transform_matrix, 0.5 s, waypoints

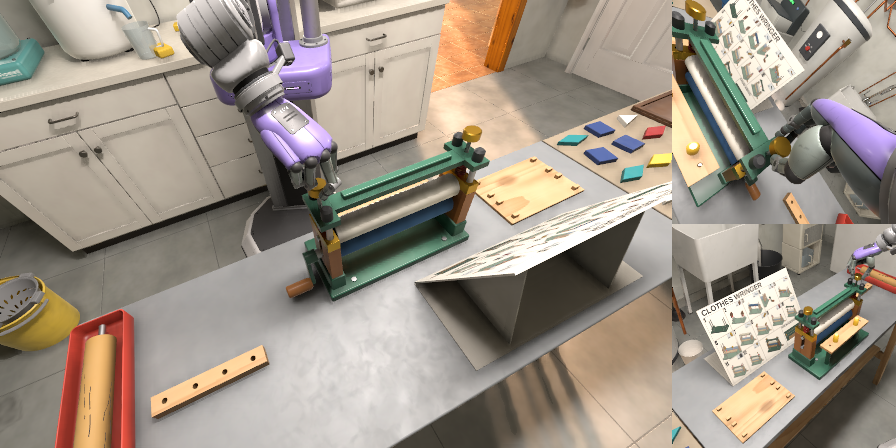R 640 197 272, -1 0 -100, 64 77 0, 24, tips 14 28 122, 24 66 123, 6 67 123, -8 28 66, -17 31 57. Base. Camera 991 240 586, -65 -4 -76, 2 100 -7
matrix: -0.772 0.636 -0.008 0.640 0.636 0.772 0.000 0.197 0.006 -0.005 -1.000 0.272; gripper: 0.024; thumb: 0.014 0.028 0.122; index: 0.024 0.066 0.123; middle: 0.006 0.067 0.123; ring: -0.008 0.028 0.066; little: -0.017 0.031 0.057
base: 0.000 0.000 0.000

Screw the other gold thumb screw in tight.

matrix: -0.467 0.884 -0.001 0.641 0.884 0.467 0.000 0.197 0.001 -0.001 -1.000 0.272; gripper: 0.009; thumb: 0.018 0.055 0.110; index: 0.021 0.049 0.119; middle: 0.006 0.052 0.117; ring: -0.008 0.028 0.064
